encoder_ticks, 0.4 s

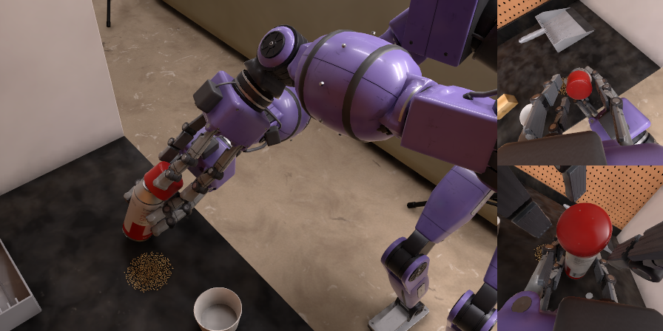R joints 34 42 8 118 -164 42 -169, 702 -312 938, 98 6 -19, 10 -96 26, 53. L joints 136 23 -87 86 -123 68 -98, 654 -287 1017, 68 -27 -68, -38 -93 -1, 63. Torso joints 355. Camera 913 210 1577, -45 -54 -71, -77 64 0
2432,2526,2144,3392,183,2530,120,53,3594,2304,1054,3030,652,2824,936,63,355

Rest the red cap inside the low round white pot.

2432,2526,2144,3393,183,2530,120,44,3595,2302,1053,3030,651,2827,936,23,355
